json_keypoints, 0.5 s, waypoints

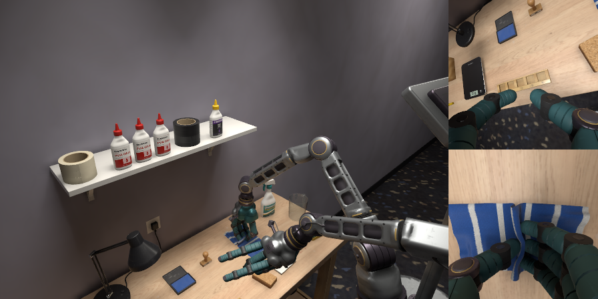R 115 -855 909, 0 1 -100, -2 -100 0, 1, tips 0 -18 231, 37 7 233, 0 11 234, -37 4 234. L 429 -495 1145, 28 -50 -82, -87 22 -43, 23, tips 0 27 232, 37 -164 207, 0 -24 234, -37 -164 207. Camera 1111 103 2103, -60 -68 -42, -75 66 -1
{"right": {"points": [115.1, -855.8, 1029.2, 114.8, -844.7, 909.3, 114.4, -865.8, 909.2], "thumb": [0.0, -18.5, 231.2], "index": [36.8, 7.1, 233.5], "middle": [0.0, 10.9, 234.5], "ring": [-36.8, 3.8, 233.9]}, "left": {"points": [394.9, -434.9, 1242.8, 409.7, -490.2, 1135.1, 447.4, -499.8, 1153.9], "thumb": [0.0, 27.2, 231.5], "index": [36.8, -163.9, 206.8], "middle": [0.0, -24.3, 234.1], "ring": [-36.8, -164.2, 206.7]}}

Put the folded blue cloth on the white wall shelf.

{"right": {"points": [113.9, -855.2, 1051.9, 113.5, -844.6, 932.0, 113.2, -864.6, 931.9], "thumb": [0.0, -11.5, 229.4], "index": [36.9, 7.0, 233.3], "middle": [0.0, 5.8, 233.4], "ring": [-36.9, 1.9, 233.4]}, "left": {"points": [395.0, -435.9, 1242.4, 409.7, -491.2, 1134.7, 447.5, -500.8, 1153.5], "thumb": [0.0, 27.5, 231.7], "index": [36.9, -163.5, 207.4], "middle": [0.0, -24.6, 234.5], "ring": [-36.9, -164.5, 206.7]}}
